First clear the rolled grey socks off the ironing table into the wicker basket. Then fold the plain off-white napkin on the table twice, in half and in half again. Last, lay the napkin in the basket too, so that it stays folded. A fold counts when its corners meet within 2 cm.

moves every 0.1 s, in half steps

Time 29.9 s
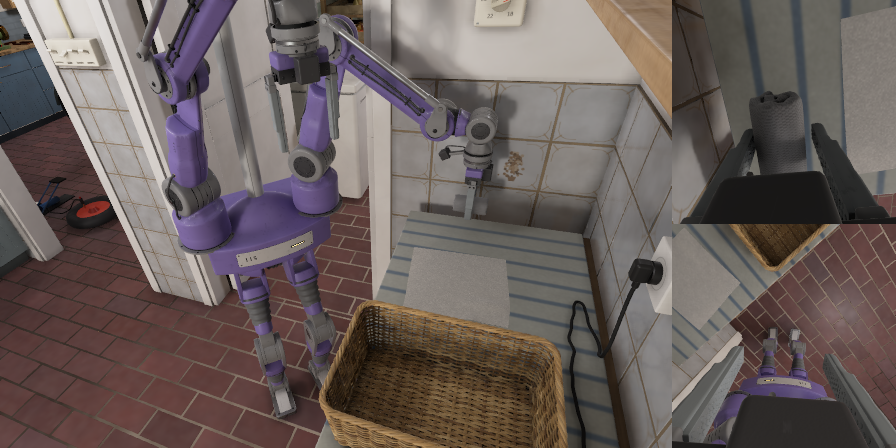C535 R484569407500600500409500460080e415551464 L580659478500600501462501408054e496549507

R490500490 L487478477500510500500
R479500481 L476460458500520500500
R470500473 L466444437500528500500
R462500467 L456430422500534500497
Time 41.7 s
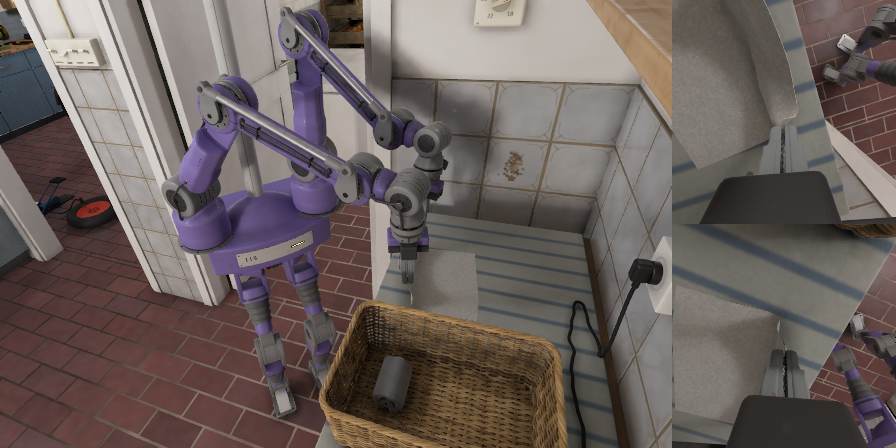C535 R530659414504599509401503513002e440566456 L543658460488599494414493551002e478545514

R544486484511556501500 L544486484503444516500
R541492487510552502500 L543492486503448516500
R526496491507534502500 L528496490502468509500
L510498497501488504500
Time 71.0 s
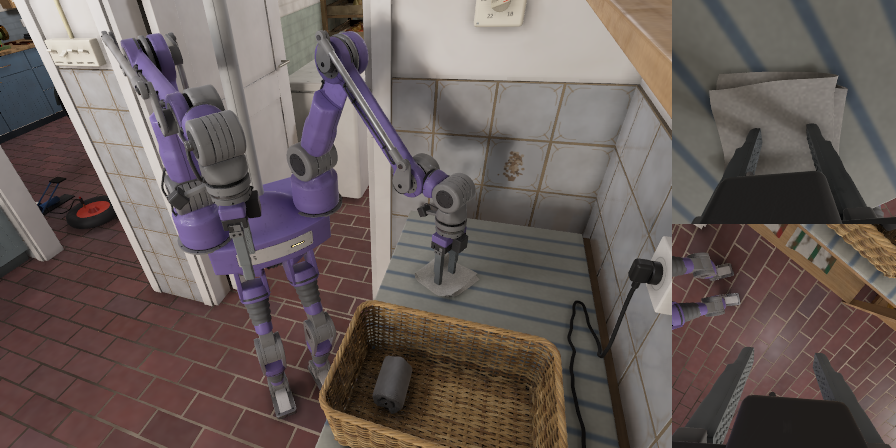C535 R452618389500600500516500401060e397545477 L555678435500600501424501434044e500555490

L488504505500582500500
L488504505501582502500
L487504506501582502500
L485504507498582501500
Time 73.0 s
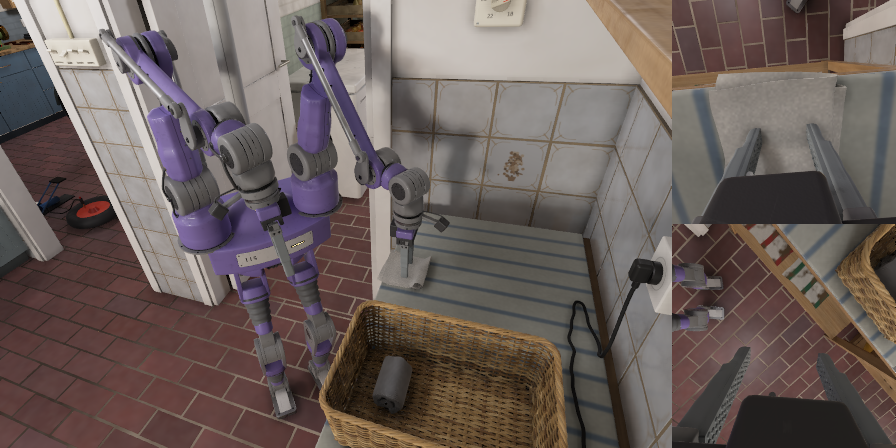C535 R465630402513599495535490407067e392545483 L533678444500600499536500593044e488549500

R567558566488470482500 L469504513503502500500
R567558566486470480500 L476504509
R568558563485470481504 L482502507
R569558565483472483500 L491496505
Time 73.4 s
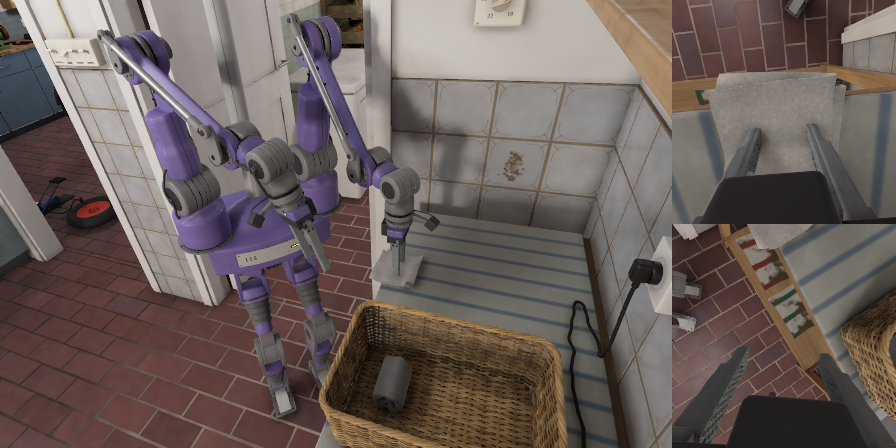C535 R482644418529595487554473420071e389545484 L528677446500600500537500593044e485548502

R567558566483472483503 L497488503500500500503
R566558565483470483500 L504470507
R563558564482470484500 L510452515500500500508
R558562567480472485500 L519438529
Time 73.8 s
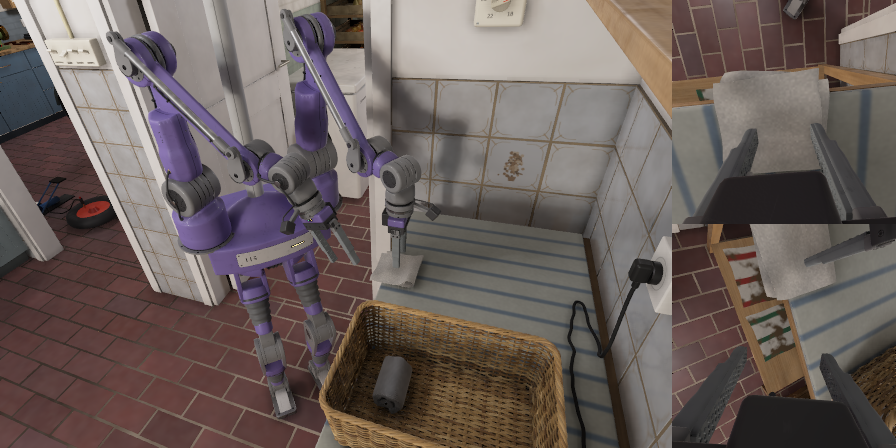C535 R496657432544588482565456439074e394545480 L529670449500600500537500593052e481546508

R553566568477474485504 L527426542500500500509
R548568567477474485500 L536418556
R542570567479476487500 L541416562500500500506
R535564562480478488500 L538424559
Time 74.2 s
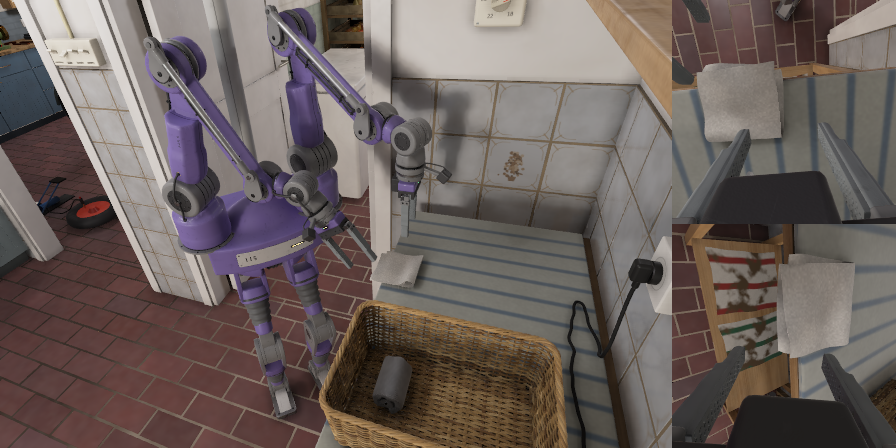C535 R506672446556579477569439460078e412548474 L537652461500600500537500593067e470545521

R530554553482480491500 L533434553
R521540537488486495500 L523452538
R513526523492492496500 L515470524
R506512511 L507486512
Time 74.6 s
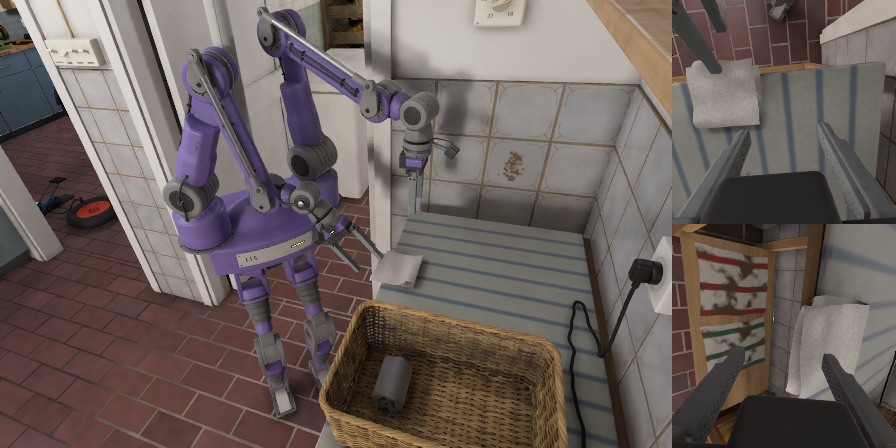C535 R510679453562574475569433472078e429554472 L541643468500600500537500593067e463545525

R501504504500498500500 L503496503503500500503
hold
L500502500500500500500
hold
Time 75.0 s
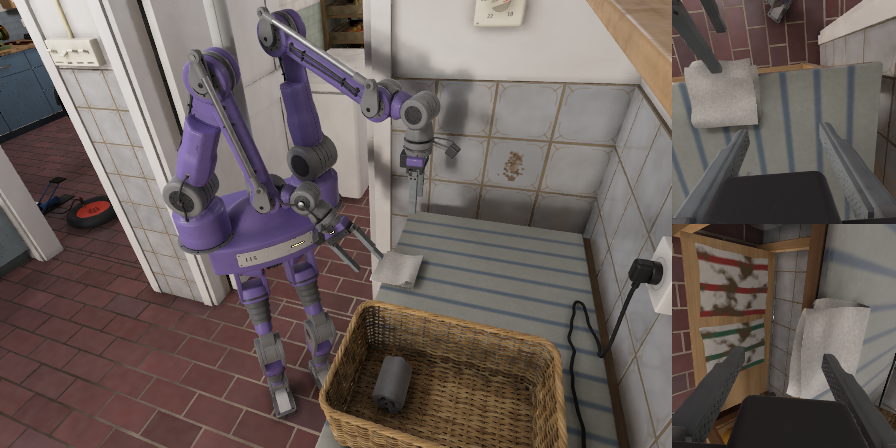C535 R510680453562575475569433472078e430554472 L541643468500600500537500593070e463545524

hold
hold
R505500496
R511498491
R521498485
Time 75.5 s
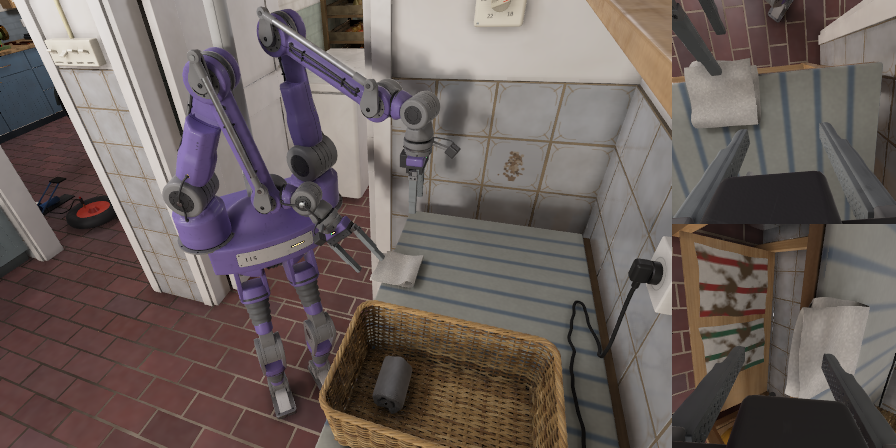C535 R511679453562575476569433472078e430554472 L541643468500600500537500593070e463545525

R529496479
R535496476
R538496477
R539498481
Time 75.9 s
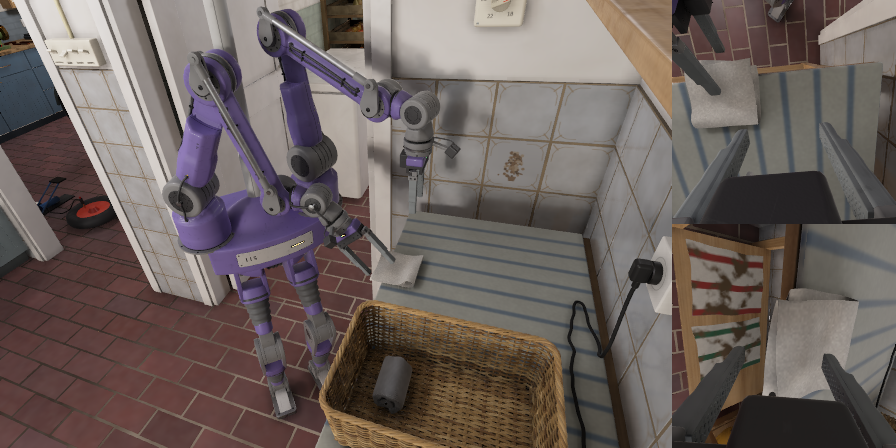C535 R518679448562575476569434472078e431555471 L541643468500600500537500593070e463545525

R533500486
R522500489
R513498494500500500486
R503498497
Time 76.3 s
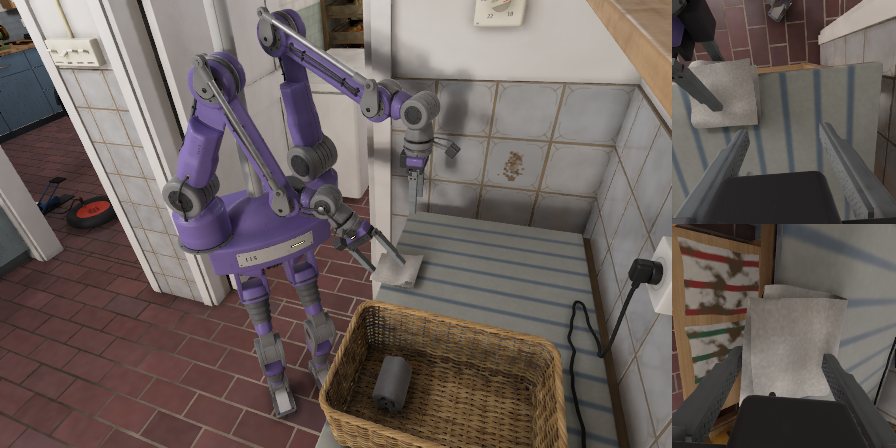C535 R523678445562575476569434472078e433556470 L541643468500600500537500593070e463545525

R496498501500500500470
R493496504
R493496504500500500476
R493496504
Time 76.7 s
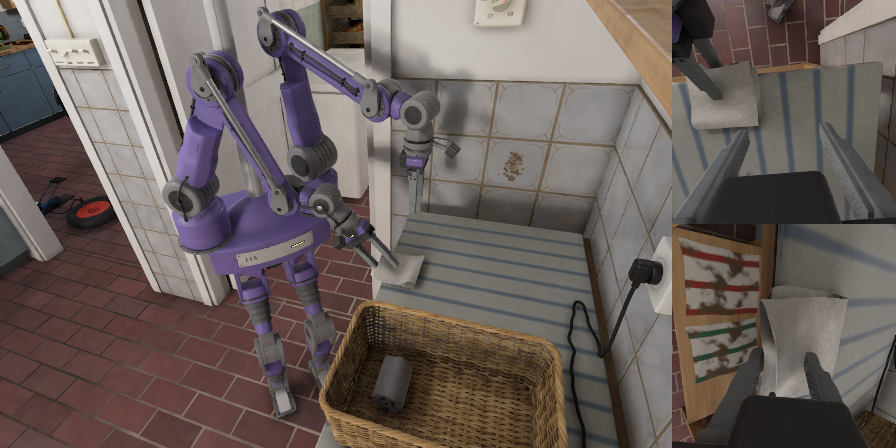C535 R522678446562575476569434472034e431556470 L541643468500600500537500593070e463545525

R493498504500500500482
R493498504
R491496502500500500491
R491496502500500500492
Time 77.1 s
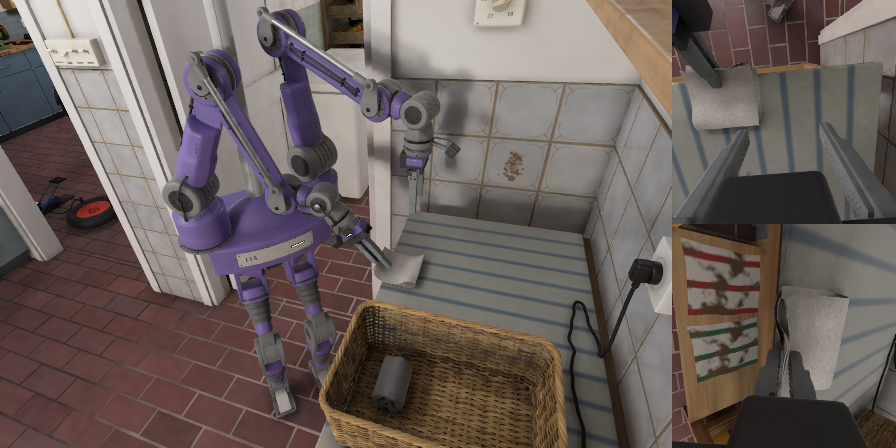C535 R520677447562575476569434472009e430555471 L541643468500600500537500593070e463545525

R493496504
R497498503500500500495
hold
R500502500
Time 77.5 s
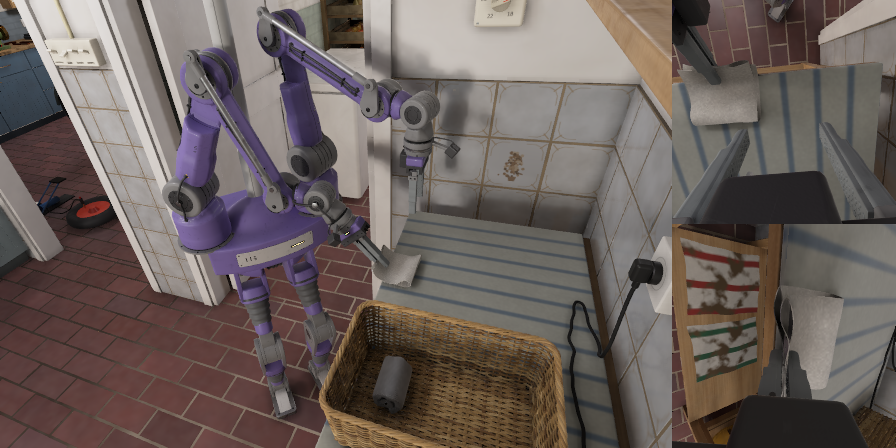C535 R520676447562574475569433473004e429554471 L541643468500600500537500593070e463545525

R500502500
R500498500
R502492499
R506484498
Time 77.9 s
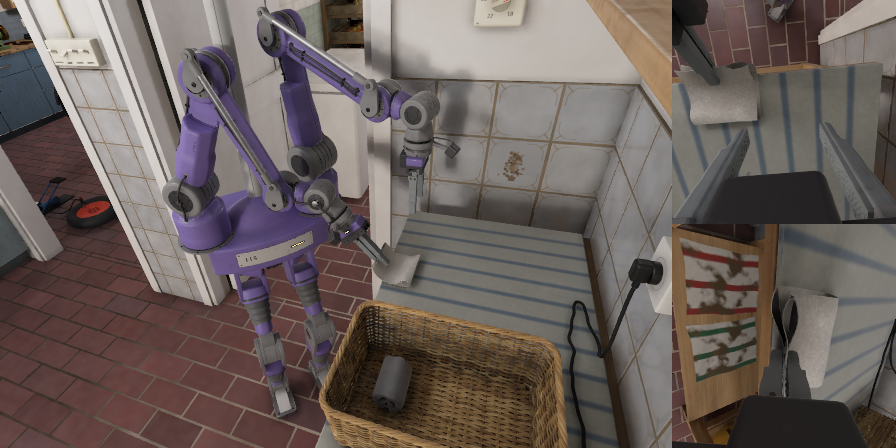C535 R520674447562574476569433472003e427554471 L541643468500600500537500593070e463545525

R507474496
R512460495
R515450493
R519444492
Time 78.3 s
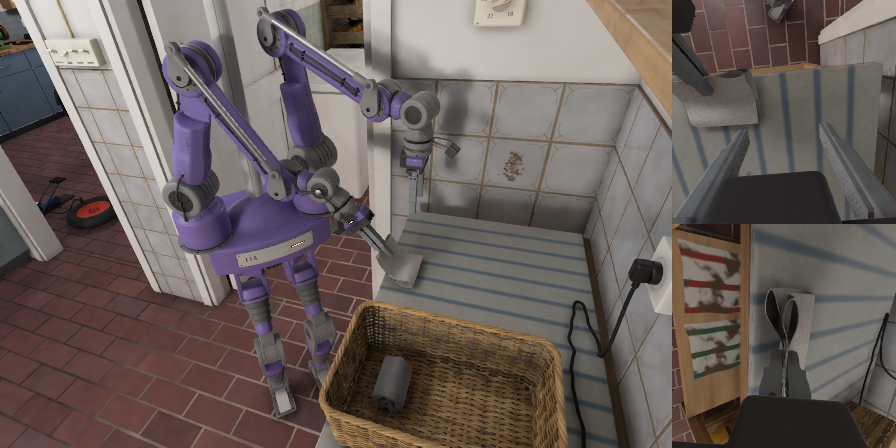C535 R523665446561575476570434472003e420550473 L541643468500600500537500593070e463545525

R524440491
R526434491
R527432488
R525438490
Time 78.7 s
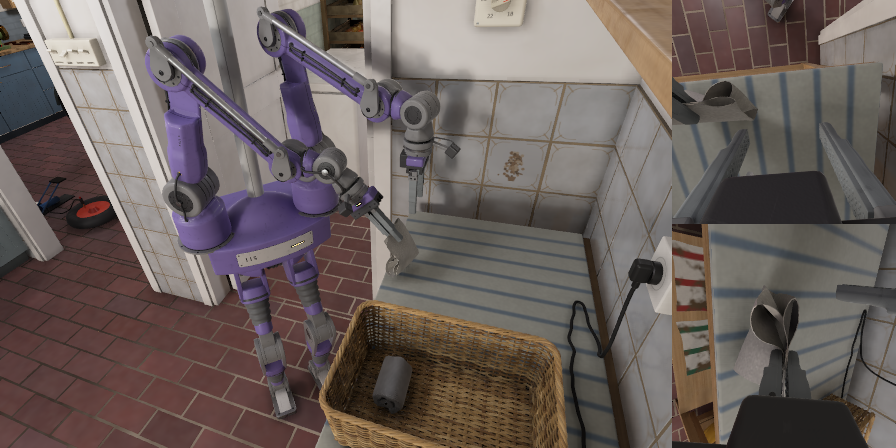C535 R527653444561575476570434472003e411547475 L541643468500600500537500593070e463545524

R521446491
R516462494
R510476497
R506488498
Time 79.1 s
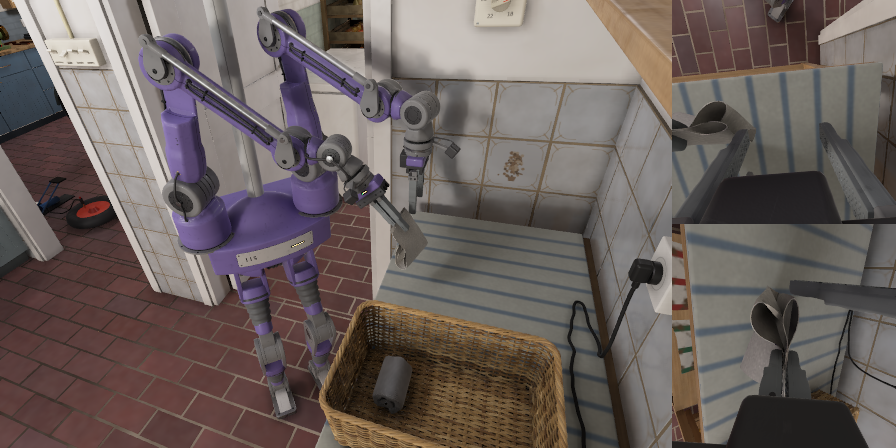C535 R531644442562575476570434472003e408547476 L541643468500600500537500593070e463545525

hold
R500500500
hold
hold
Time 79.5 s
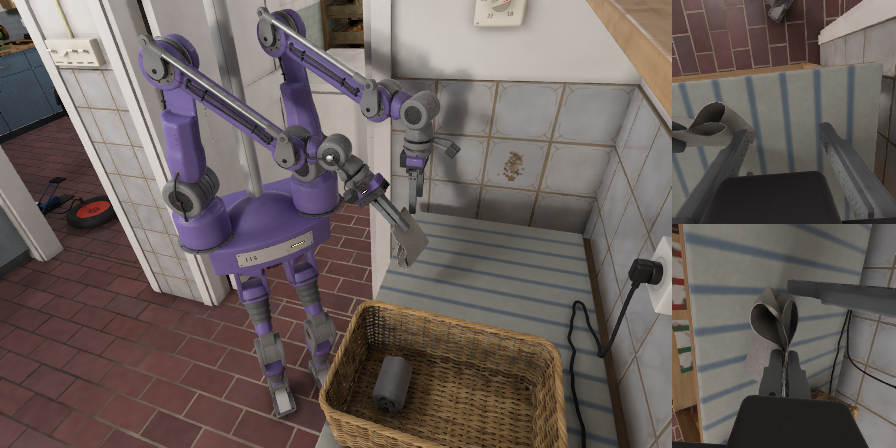C535 R531644442562575476569434472003e408547476 L541643468500600500537500593070e463545525

hold
hold
hold
hold
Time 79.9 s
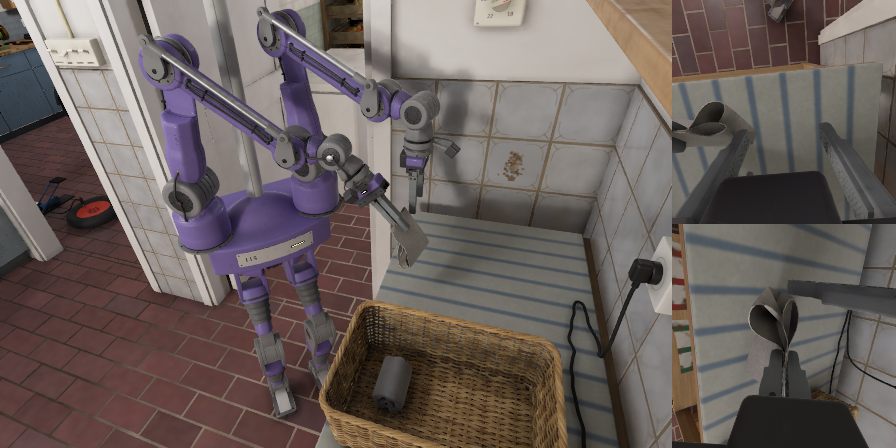C535 R531644442562575476569434472003e408547476 L541643468500600500537500593070e463545525

hold
hold
hold
hold
hold
